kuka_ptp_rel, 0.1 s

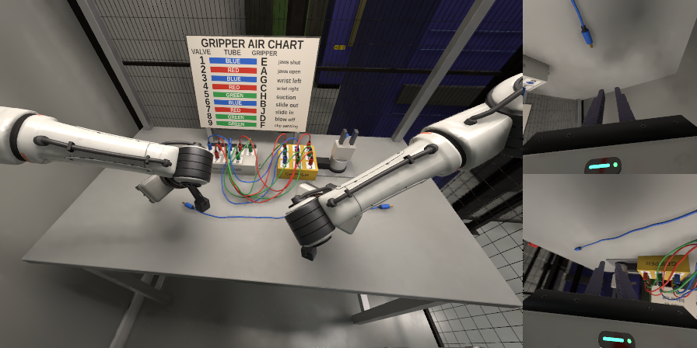R joints 98 21 -124 126 50 -109 -34, 449 -222 946, 61 -54 -58, 64 77 -6, 25. L joints 100 29 -118 112 57 -107 -38, 495 284 968, 41 68 -61, -85 52 0, 25. Torso joints 389. Camera 150 -3 1358, 68 -2 -73, -3 -100 0

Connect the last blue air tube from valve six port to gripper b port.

R: PTP_REL {A1 -0.43, A2 1.65, A3 -0.59, A4 -1.30, A5 0.26, A6 -0.37, A7 1.19}
L: PTP_REL {A1 -0.21, A2 -2.19, A3 -0.86, A4 -0.98, A5 0.95, A6 0.51, A7 1.56}
SET_torso({t1 2.1})
